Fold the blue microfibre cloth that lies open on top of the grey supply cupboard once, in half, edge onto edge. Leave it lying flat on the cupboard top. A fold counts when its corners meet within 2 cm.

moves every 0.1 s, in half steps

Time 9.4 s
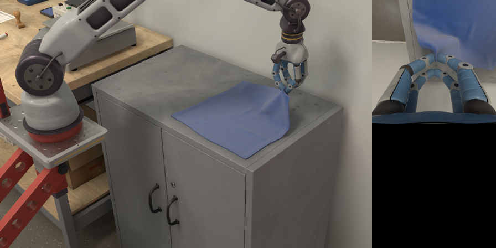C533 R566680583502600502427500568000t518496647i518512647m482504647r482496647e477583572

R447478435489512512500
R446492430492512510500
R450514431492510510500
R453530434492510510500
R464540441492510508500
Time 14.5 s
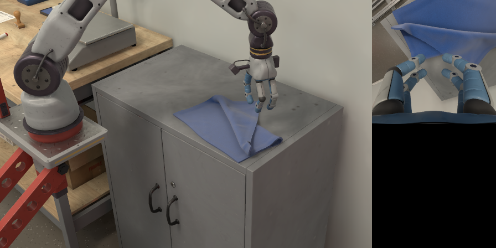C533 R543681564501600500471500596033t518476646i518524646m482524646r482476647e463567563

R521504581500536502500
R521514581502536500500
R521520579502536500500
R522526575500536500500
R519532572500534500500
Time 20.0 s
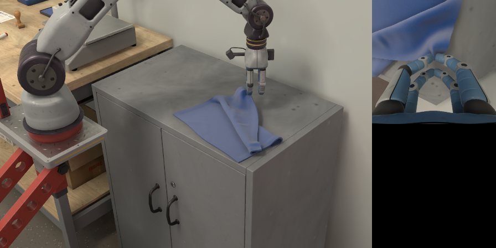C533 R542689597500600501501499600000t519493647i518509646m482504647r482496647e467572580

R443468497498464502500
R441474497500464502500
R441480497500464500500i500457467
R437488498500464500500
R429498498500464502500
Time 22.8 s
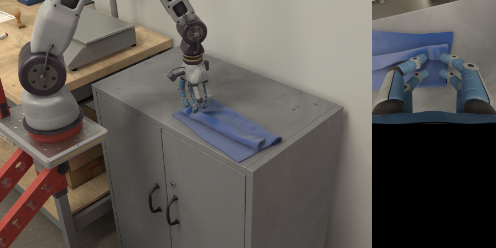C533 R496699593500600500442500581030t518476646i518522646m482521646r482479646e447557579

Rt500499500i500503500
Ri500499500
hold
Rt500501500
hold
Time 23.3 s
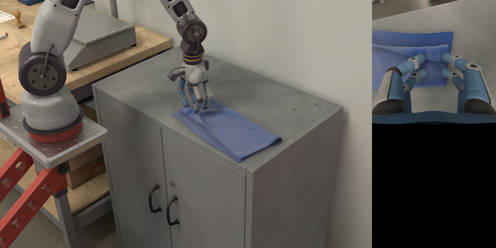C533 R496699593500600500442500581034t518475646i518525646m482524647r482476647e447557579

hold
hold
R484500488t500497500i500503500m500503500r500497500
R468496476t500493500i500507500m500507500r500493500
R460478466t500491500i500510500m500510500r500490500
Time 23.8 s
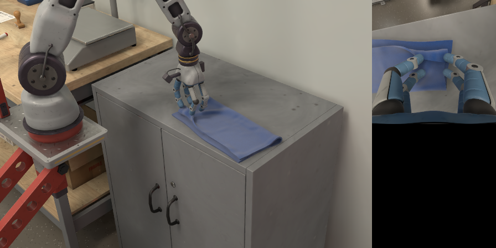C533 R492698589500600500442500581042t518471646i518529646m482529647r482471647e445555577

R464458459t500490500i500511500m500511500r500489500
R483434455500502502500t500489500i500511500m500511500r500489500
R511418459497502505500t500489500i500511500m500511500r500489500
R540412466494500507500t500489500i500511500m500511500r500488500
R561418475494500509500t500489500i500512500m500512500r500488500
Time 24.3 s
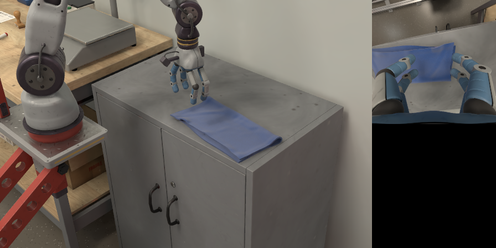C533 R494678579497600498442500582076t518453647i518546647m482546647r482454647e431548570

R577428487493500511500t500491500i500510500m500510500r500490500
R585436495493500511500
R586448501492500510500
R579458503492500508500t500499500
R567472505494500507500i500501500
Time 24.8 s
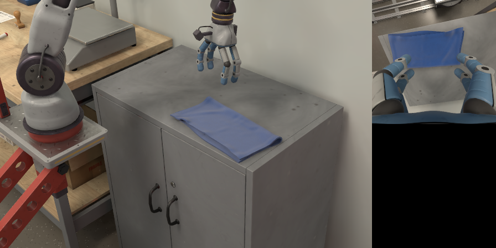C533 R515663578488599492442500582091t518446647i518553647m482553647r482446647e441552571

R551480503496500507500
R528490502
hold
hold
hold
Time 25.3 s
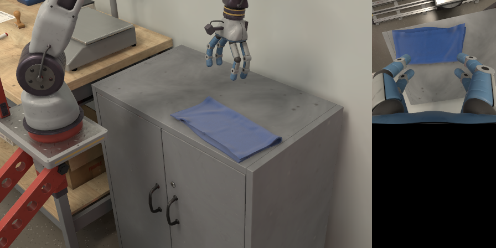C533 R520661579485598490442499582092t518446647i518554647m482553647r482446647e446555572

hold
hold
hold
hold
hold
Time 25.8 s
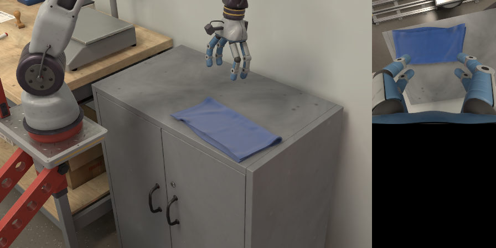C533 R520661579485598490442499582092t518446647i518554647m482553647r482446647e446555572

done
